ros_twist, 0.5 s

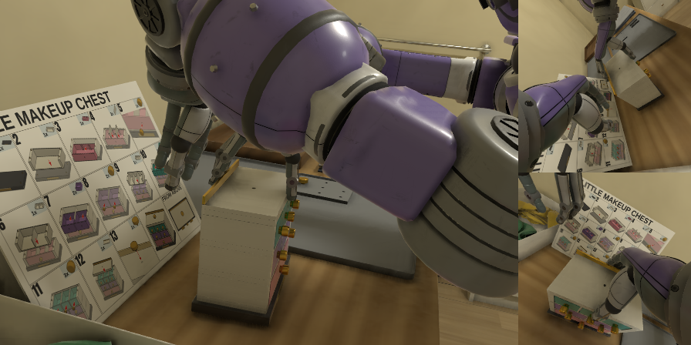R 465 136 168, 1 16 -99, 100 4 1, 96, tips 10 -3 124, 22 111 122, 3 108 126, -12 108 121. L 517 297 229, 20 4 -98, -17 99 0, 24, tips 15 -27 124, 21 -66 126, 4 -66 126, -13 -66 121. Base. Camera 280 816 426, 25 -92 -32, -95 -29 9

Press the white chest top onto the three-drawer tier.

right_twist: {linear: {x: 0.003, y: -0.001, z: -0.008}, angular: {x: 0.00, y: 0.00, z: 0.00}}
right_gripper: {position: 0.082}
right_thumb: {thumb_x: -0.006, thumb_y: 0.001, thumb_z: -0.001}
right_index: {index_x: 0.000, index_y: 0.000, index_z: 0.000}
right_middle: {middle_x: 0.000, middle_y: 0.000, middle_z: 0.000}
right_ring: {ring_x: 0.002, ring_y: 0.003, ring_z: -0.001}
left_twist: {linear: {x: 0.000, y: 0.000, z: 0.000}, angular: {x: 0.00, y: 0.00, z: 0.00}}
left_gripper: {position: 0.024}
left_thumb: {thumb_x: 0.000, thumb_y: 0.000, thumb_z: 0.000}
left_index: {index_x: 0.000, index_y: 0.000, index_z: 0.000}
left_middle: {middle_x: 0.000, middle_y: 0.000, middle_z: 0.000}
left_ring: {ring_x: 0.000, ring_y: 0.000, ring_z: 0.000}
cmd_vel: {linear: {x: 0.000, y: 0.000}, angular: {z: 0.000}}
